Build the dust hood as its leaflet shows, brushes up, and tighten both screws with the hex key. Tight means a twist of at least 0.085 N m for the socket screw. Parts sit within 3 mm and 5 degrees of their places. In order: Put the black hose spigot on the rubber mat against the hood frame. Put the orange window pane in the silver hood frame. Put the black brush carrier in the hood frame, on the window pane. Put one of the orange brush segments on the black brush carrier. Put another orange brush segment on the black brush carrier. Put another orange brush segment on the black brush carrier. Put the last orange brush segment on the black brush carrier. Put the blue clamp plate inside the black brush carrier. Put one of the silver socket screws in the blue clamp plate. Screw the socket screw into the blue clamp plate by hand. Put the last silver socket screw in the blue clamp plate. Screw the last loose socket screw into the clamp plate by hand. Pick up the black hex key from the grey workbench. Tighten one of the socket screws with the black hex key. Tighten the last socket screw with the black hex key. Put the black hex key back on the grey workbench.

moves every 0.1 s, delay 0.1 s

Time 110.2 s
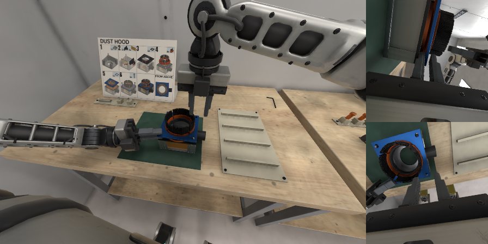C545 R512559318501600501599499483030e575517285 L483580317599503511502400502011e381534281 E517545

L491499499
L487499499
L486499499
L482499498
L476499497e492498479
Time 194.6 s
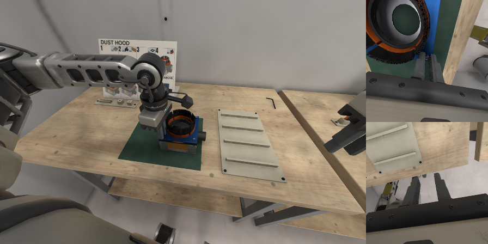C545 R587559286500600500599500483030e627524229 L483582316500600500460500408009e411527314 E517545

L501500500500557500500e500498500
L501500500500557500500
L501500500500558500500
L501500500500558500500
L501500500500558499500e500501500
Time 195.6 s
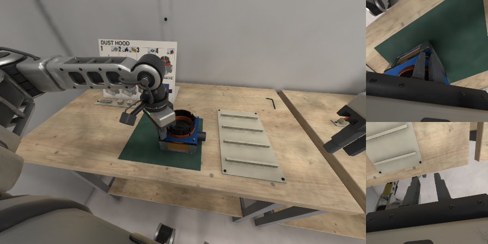C545 R587560286500600500599500483030e627524229 L483583316500600500456500590009e411529314 E517545

L500500500500512500500
hold
hold
L500500500500475500504
L500500500500451500500
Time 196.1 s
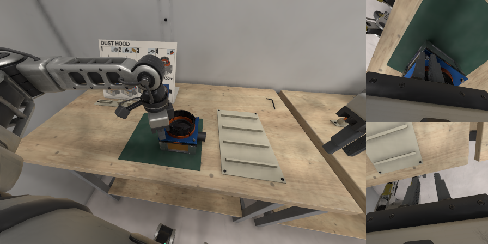C545 R587560286500600500599500483030e627524228 L483583316500600500470500595009e411530314 E517545

L500500500500443500500
L500500500500443500500e501499500
L500500500500443500500
L500500500500442500500
L500500500500442500500e501498500
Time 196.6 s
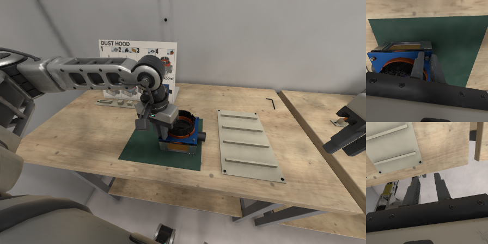C545 R587560286500600500599500483030e627524228 L483583316500600500405500530013e411530314 E517545

L500500500500443500500
L500500500500443500500
L500500499500442500500
L500500500500442500500e501497500
L500500500500442500500
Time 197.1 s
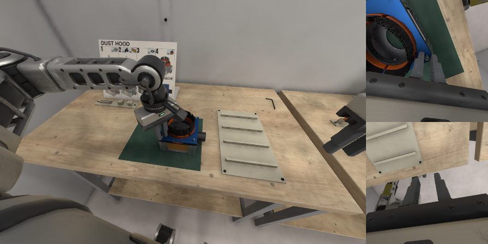C545 R587560286500600500599500483030e627524228 L483583316500600500437500422013e411529314 E517545

L500500500500442500500
L500501500500443500500
L500500500500443500500e500499500
L500500500500442500500
L500500500500442500500
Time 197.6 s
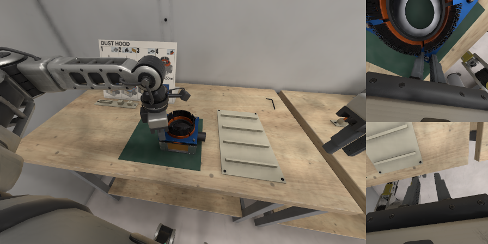C545 R587561286500600500599500483030e627524228 L483584316500600500529500404013e411529314 E517545

Re500500499 L500500500500443500500e500498500
L500500500500443500500
L500500500500442500500
L500500500500442500500
L500500500500442500500e501497500
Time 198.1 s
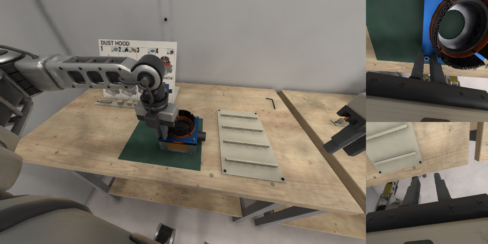C545 R587560286500600500599500483030e627523228 L483583316500600500600500493013e411529314 E517545

L500500500500443500500
L500500500500443500500
L500500500500442500500
L500500500500450500500
L500500499500491500500e501497500
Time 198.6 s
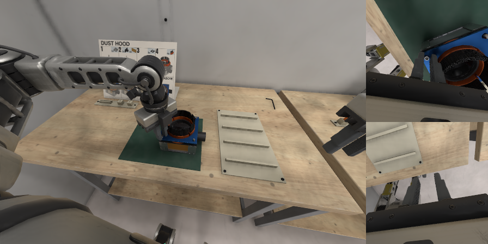C545 R587560286500600500599500483030e627523228 L483583316500600500554500584013e411529314 E517545

L500500499500534500495
L500500500500554500500
L500500500500558500500
L500500501500558500500
L501500501500557500500e502500501
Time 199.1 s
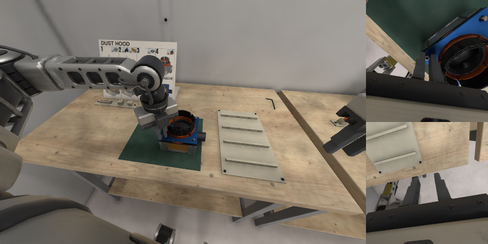C545 R587560286500600500599500483030e627523228 L483583316500600500595500530009e410529314 E517545

Re500502501 L501500501500557500500
L501500501500558500500e500497500
L501500501500558500500
L501500501501557500500
L501500501501557499500
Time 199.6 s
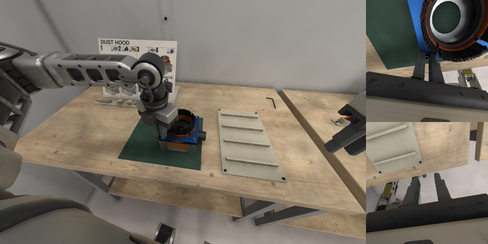C545 R587559286500600500599500483030e627524229 L483582316499600499578500438009e411527314 E517545

L501500500500558499500
L501500500500558499500e500500500
L501500500500558500500
L501500500500558500500
L501500500500557500500
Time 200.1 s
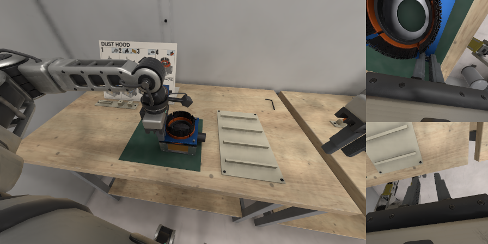C545 R587562286500600500599500483030e627525228 L483585316500600501470500404009e411531314 E517545

Re500500499 L501501500499557499500e499499499
L501501500499558499500
L500501500500558500500
L500501500500558500500
L501501500500557500500
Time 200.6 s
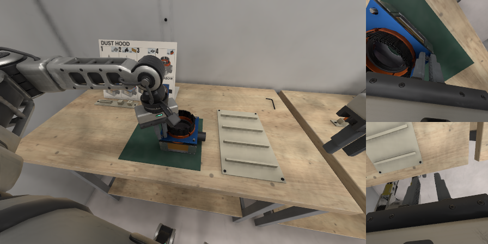C545 R587560286500600500599500483030e627523228 L483584316500600500402500482009e411530314 E517545

L501501500500557500500e499497500
L501500500500558500500
L500500500500558500500
L500500500500558500500
L500500499500554500500
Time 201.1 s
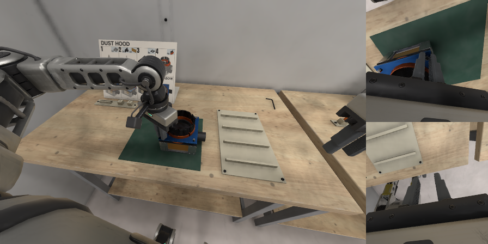C545 R587560286500600500599500483030e627523228 L483584316500600500438500579010e411530314 E517545

L500500499500533500500
L500500500500512500500
hold
hold
L500500499500499500505
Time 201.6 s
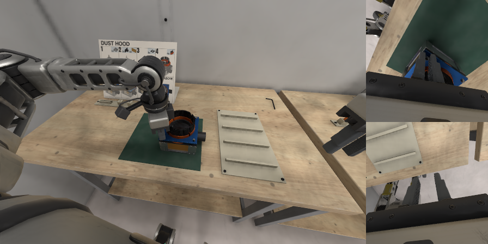C545 R587560286500600500599500483030e627523228 L483584316500600500475500597009e411530314 E517545

hold
hold
hold
L500498501
L501486500
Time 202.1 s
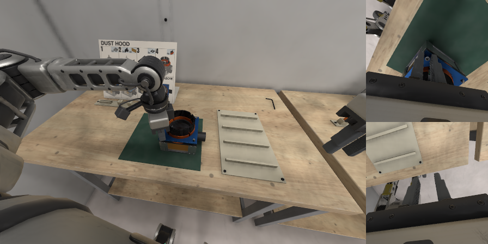C545 R587560286500600500599500483030e627523228 L483584315500600500474500597014e411530314 E517545

L501473500
L500466500e499481499
L499466500e500482499
L499478500
hold
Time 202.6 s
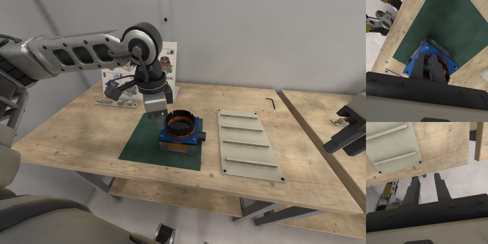C545 R587560286500600500599500483030e627523228 L483569316500600500474500597014e411524314 E517545

hold
hold
B500500501
B500500510
B500500525
R499500501 L499500500 B500500542
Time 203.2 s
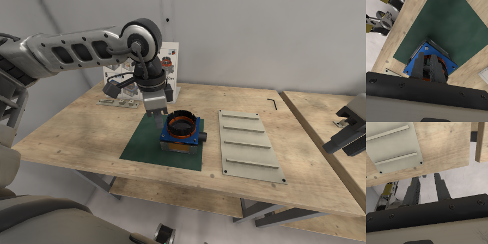C545 R587560286500600500599500483030e626523228 L483568315500600500474500597014e411523314 E517545

B500500555
L499500500 B500500563
B500500565
B500500561
B500500551
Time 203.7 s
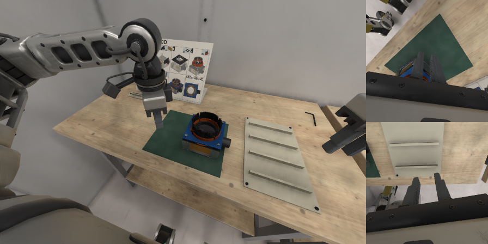C545 R587560287500600500599500483030e627523228 L482568315500600500474500597014e411523313 E517545

R500500500 B500500536
B500500519
R501500499
L501500500
hold
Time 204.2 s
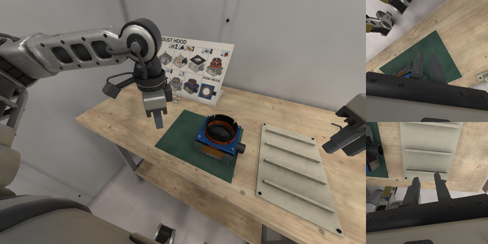C545 R587560286500600500599500483030e627523229 L482568315500600500474500597014e411523313 E517545

hold
hold
E490500
E465500
E431500
E402500
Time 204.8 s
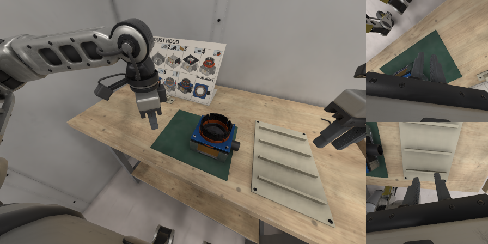C545 R583560293500600500600500491030e626523238 L476568314500600500466500594014e405523306 E513545

E386500
E388500
E409500
E443500
hold
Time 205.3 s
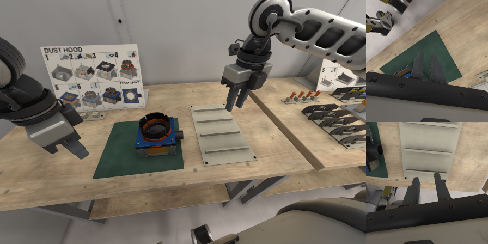C545 R535560328500600500588500547030e601523306 L434568287500600500421500561014e378523242 E480545

hold
hold
hold
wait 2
R508505520503503500530e502506498
R516510541507507500500e505509496
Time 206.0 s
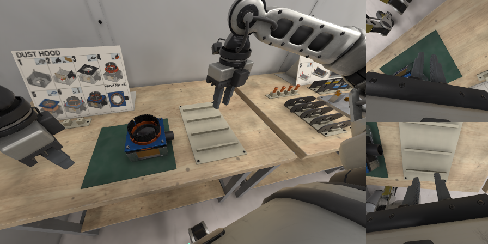C545 R531560330500600501587499549035e599524309 L432568285500600500418500558014e378523238 E478545

R519512549508508501500
R519512548508508501500
R519512548509508501500
R519512549509507501500
R520512549509507502500
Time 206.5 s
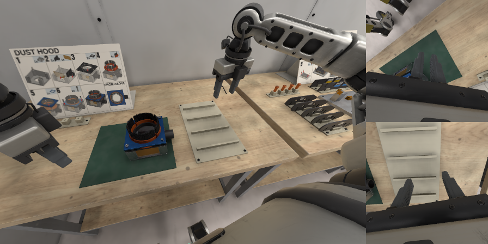C545 R542565356500599515593495535060e601526308 L432566285500600500418500558014e378522238 E478545

R520511549509508502500
R519511549509508502500
R517511549509507502500
R518511549509507502500
R519511549509508503500
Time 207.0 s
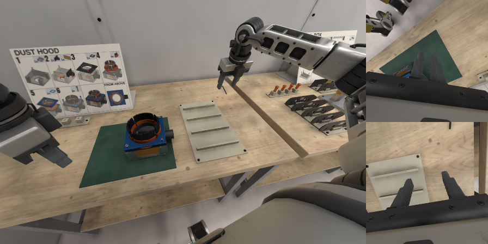C545 R551571380499596529597494523060e598528310 L432566285500600500418500558014e378522238 E478545

R519510549509508503500
R519510548509507503500
R519511548509507503500
R518513547509507503500
R514518538508505503500
